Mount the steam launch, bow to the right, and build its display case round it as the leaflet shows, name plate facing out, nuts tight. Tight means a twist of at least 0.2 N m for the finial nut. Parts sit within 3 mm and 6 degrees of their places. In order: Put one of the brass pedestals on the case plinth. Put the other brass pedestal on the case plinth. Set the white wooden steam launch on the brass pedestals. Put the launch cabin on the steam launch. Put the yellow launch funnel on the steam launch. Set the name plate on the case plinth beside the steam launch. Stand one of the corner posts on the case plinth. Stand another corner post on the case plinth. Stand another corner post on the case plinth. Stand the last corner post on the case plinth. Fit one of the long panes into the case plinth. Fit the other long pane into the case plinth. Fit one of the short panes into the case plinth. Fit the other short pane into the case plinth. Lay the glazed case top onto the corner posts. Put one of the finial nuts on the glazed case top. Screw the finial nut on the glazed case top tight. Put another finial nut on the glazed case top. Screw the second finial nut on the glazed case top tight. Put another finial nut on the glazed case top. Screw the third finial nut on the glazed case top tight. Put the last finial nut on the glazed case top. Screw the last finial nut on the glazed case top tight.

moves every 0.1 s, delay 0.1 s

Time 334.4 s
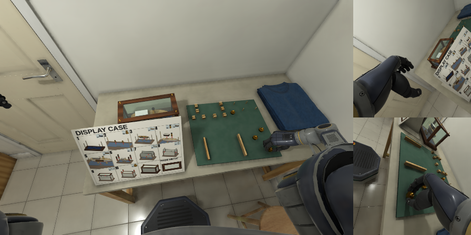C556 R619687327500600499405500531017t515531624i524563626m506563626r490540561l479540555e611599267 L384581302508598519465521409066t515494625i521413625m504413625r488412622l473411609e381591218 E491556

R500489499r500501497l500501498e506493494
R500492499
Rl500501498
R500498499r500501498l500501498
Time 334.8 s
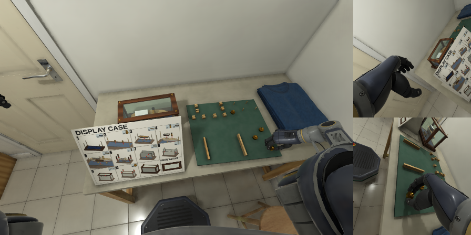C556 R619683327500600499405501531017t515531624i523563626m506563626r490541558l478541553e613596265 L384580303508598519465521409066t515494625i521413625m504413625r488412622l473411609e380590218 E491556

hold
hold
R500493499r499502499
R499486499
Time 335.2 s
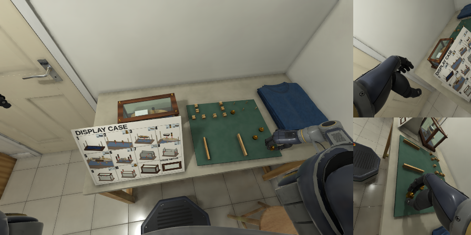C556 R619683327500600499405500531017t515531624i523563626m506563626r490541556l478542551e613596264 L384580303508598519465521409066t515494625i521413625m504413625r488412622l473411609e380590218 E491556

R499478499
R500473499
R501475499e507488491
R500482499e506489494
